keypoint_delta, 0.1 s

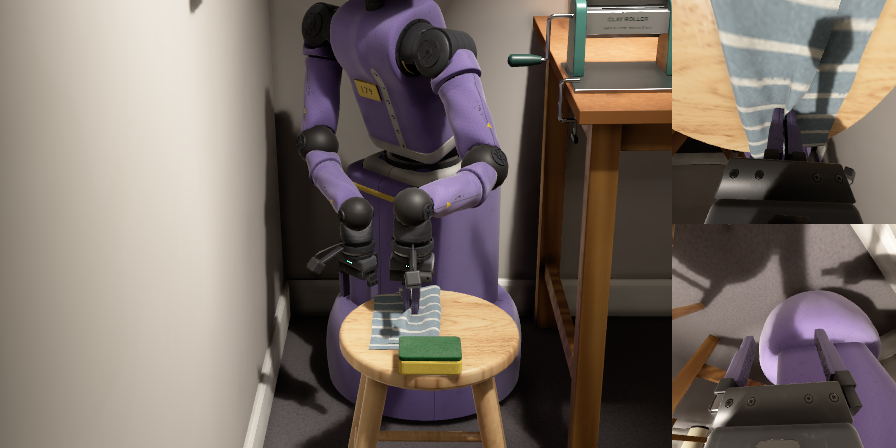R 15 971 1904, 0 100 1, -66 0 75, 68. L 100 839 1606, -2 100 0, -98 -2 18, 3. Camera 1302, -1 39 92, 100 3 0

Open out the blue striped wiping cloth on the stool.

R500500500499500500499500500 L501502500496501502505500500
